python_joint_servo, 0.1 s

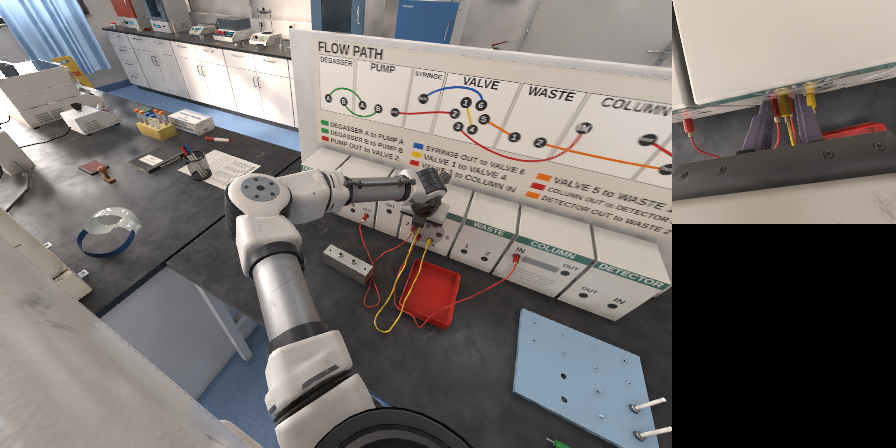R joints -60 99 102 99 -75 -54 -47, 859 108 121, 50 0 -87, 0 -100 0, 26. Torso joints 684. Base. Head 30 44. Camera 241 41 659, 62 36 -69, 50 -87 0
arm.servo_j([-1.051, 1.727, 1.783, 1.733, -1.314, -0.947, -0.816])
arm.gripper.move(0.026)
torso.move(0.684)
base.move(0.000, 0.000, 0.000)
head.move(0.522, 0.767)

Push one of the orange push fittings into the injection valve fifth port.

arm.servo_j([-1.067, 1.741, 1.769, 1.758, -1.322, -0.958, -0.821])
base.move(0.000, 0.000, -0.001)
